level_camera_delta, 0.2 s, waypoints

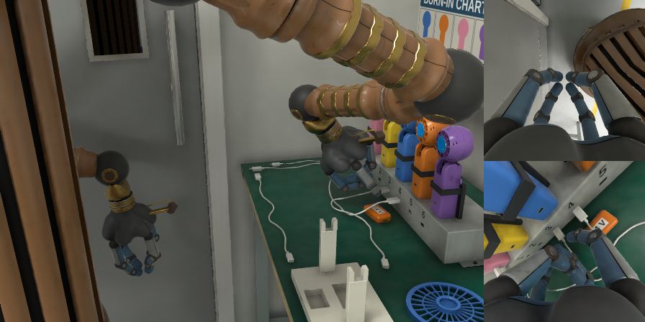R 300 539 1119, 59 80 10, -80 60 -9, 0, tips 0 34 115, 20 0 179, 0 -8 140, -19 1 179. L -275 716 1074, 13 99 9, 82 -6 -57, 16, tips 0 18 179, 18 0 178, 0 -18 179, -17 0 178. Base. Camera 1386, -1 38 93, 100 4 0

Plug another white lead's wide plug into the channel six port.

R486483498497500500500t500499504i500500500m499493490r500500501 L500500500500500500499t500500500i500500500m500500500r500500500 B500500500
